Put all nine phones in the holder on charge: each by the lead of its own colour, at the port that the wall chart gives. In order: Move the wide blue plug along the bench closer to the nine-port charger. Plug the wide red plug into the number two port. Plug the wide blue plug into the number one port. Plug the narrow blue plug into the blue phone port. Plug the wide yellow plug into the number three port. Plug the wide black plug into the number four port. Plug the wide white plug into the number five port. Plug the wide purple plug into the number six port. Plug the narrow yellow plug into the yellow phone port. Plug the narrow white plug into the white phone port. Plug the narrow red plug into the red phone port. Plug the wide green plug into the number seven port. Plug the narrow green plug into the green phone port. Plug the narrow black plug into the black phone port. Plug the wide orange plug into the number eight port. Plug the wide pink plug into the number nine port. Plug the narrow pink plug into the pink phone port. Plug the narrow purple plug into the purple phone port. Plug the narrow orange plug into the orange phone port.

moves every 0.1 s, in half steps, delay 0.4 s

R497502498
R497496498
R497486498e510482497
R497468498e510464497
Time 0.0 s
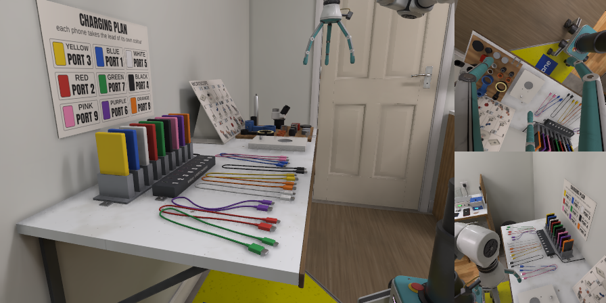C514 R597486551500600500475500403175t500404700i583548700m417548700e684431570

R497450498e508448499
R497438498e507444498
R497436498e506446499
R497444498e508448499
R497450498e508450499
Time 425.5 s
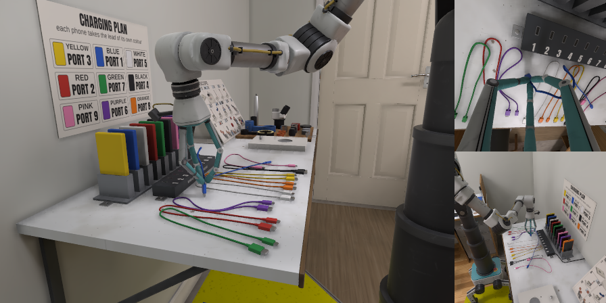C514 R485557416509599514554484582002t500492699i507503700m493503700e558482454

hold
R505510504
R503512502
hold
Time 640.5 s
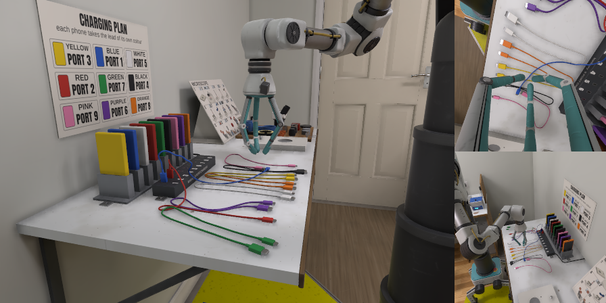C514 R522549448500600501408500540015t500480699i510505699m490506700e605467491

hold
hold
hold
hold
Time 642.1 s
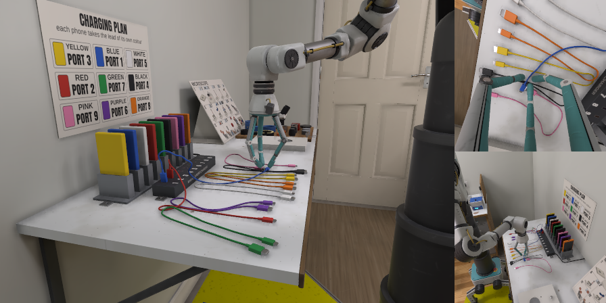C514 R525562457500600500410500543015t500480699i510505699m490506700e608468490

hold
hold
Rt500505500i496498500m504497500
hold
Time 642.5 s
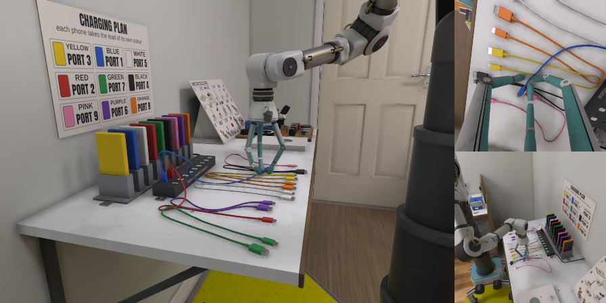C514 R524566457500600500410500544015t500480699i509505699m491506700e608469489

Rt500505500i496498500m505497500
Rt500505500i496498500m505497500
Rt500505500i495498500m505497500
Rt500505500i495497500m506497500
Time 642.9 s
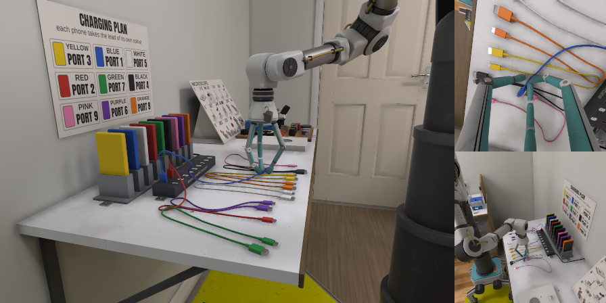C514 R524566457500600500410500544007t500485699i506503699m494503700e608469489

R503504500t500505500i494497499
Rt500506500
Rt500507499
Rt500505498i493496497m508496497
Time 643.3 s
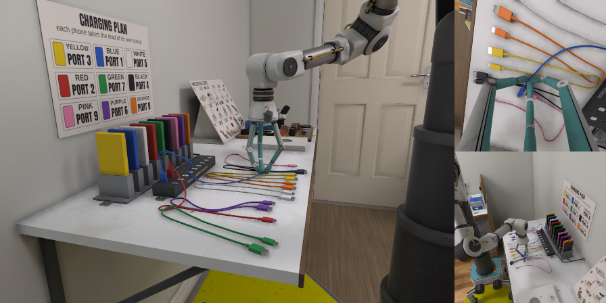C514 R524565457500600500410500544001t500489700i504502701m496502701e608469489

Rt500511496i486492494m515492494
Rt500516494i480488490m521488490
Rt500517493i478487489m523487489
hold
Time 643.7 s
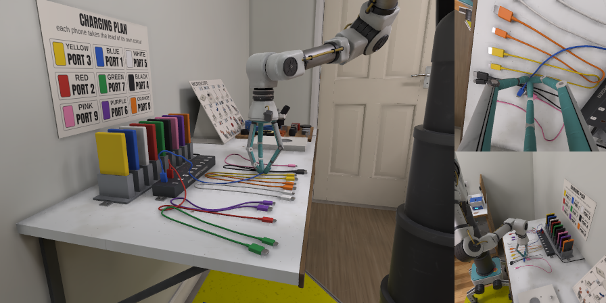C514 R524565457500600500410500544000t500490701i504502701m496502701e608469489

hold
hold
hold
R507496498
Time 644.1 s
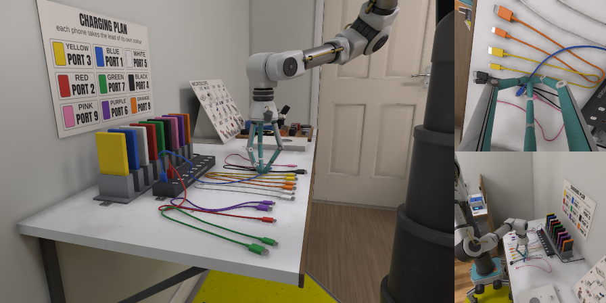C514 R524565457500600500410500544000t500492700i504502701m497501701e608469489

R510490497
R517484500
R524486505m522488489
R530492510
R536498515e521474518
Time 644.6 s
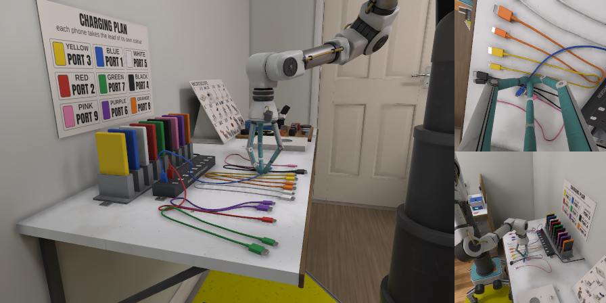C514 R525565457500600500410500543000t500492700i504502701m497501701e608469490

R537502518
R535502516
R526504512
hold
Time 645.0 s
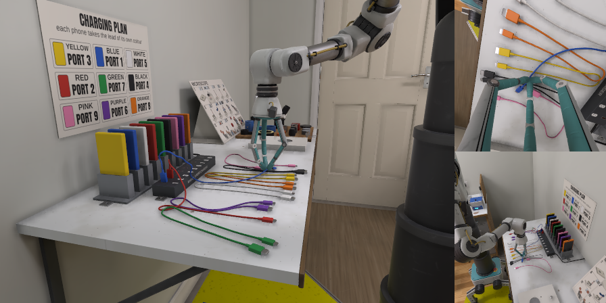C514 R528563458500600500410500543000t500492700i504502701m497501701e612466492

hold
hold
hold
R503508502
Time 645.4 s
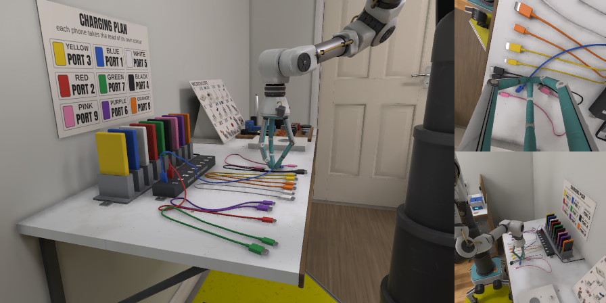C514 R534563461500600500410500544000t500492700i504502701m497501701e615462494

R504514505
R504514505
hold
hold
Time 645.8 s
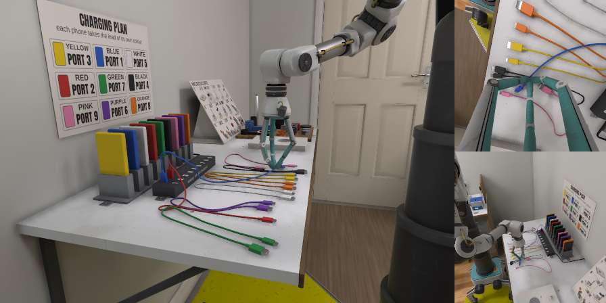C514 R534563461500600500410500544000t500492700i504502701m497501701e615462494

hold
hold
Rt500497499i503502499m497503499
hold
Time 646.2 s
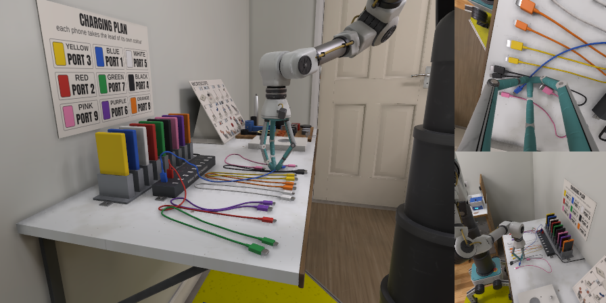C514 R534565461500600500410500543000t500492700i504502701m497501701e615462494

Rt500496499i503502499
Rt500495500i503502499m497502499
Rt500494500i504502499m496502499
Rt500494501i505503500m496502500
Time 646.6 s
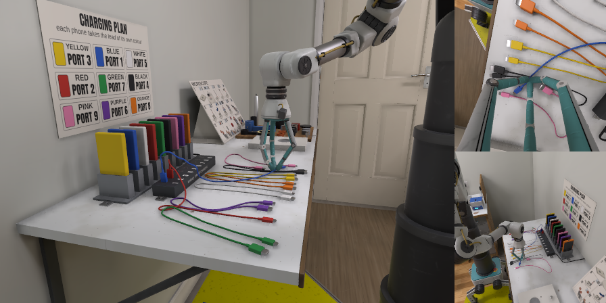C514 R534565461500600500410500543004t500489699i506504700m494503700e615462494

Ri505503501m495503501
Rm496502500
Rt500499500
hold
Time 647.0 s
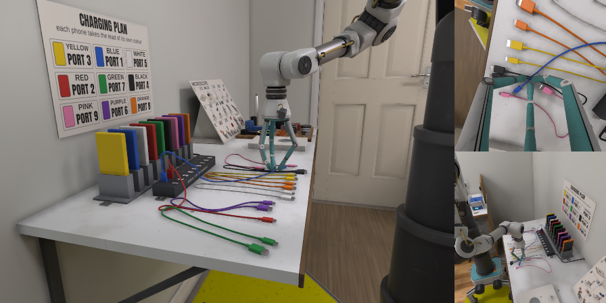C514 R534565461500600500410500543016t500481699i511506699m490506699e615462494

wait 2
R503488500
R503472500
R502460501
R503460500
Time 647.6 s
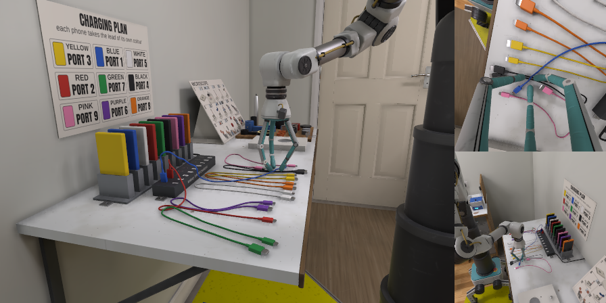C514 R534565461500600500410500543021t500480700i514508700m487508699e615462494

R502472501
hold
hold
hold
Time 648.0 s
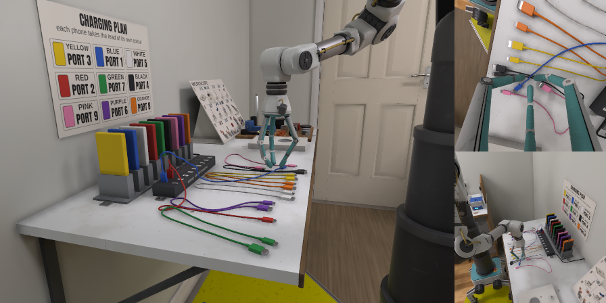C514 R534559461500600500410500544021t500480700i514508700m487508699e616460496

hold
Rt500503501
hold
Rt500504501
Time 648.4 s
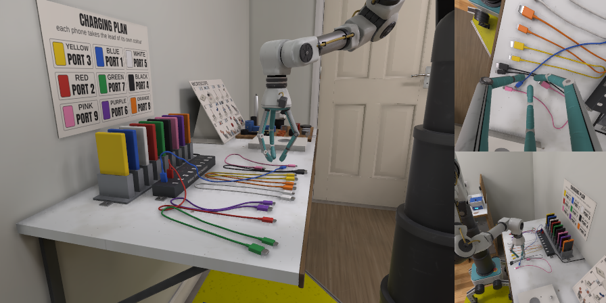C514 R534557461500600500410500544021t500480700i514508700m487508699e616459496

Rt500505500
Rt500506500
Rt500507499
Rt500506499
hold
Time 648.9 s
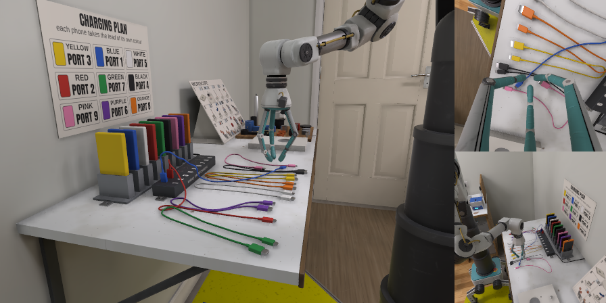C514 R534557461500600500410500544018t500484701i514508700m487508699e616459496

hold
hold
R502502501500488493500
R503502502504476485500
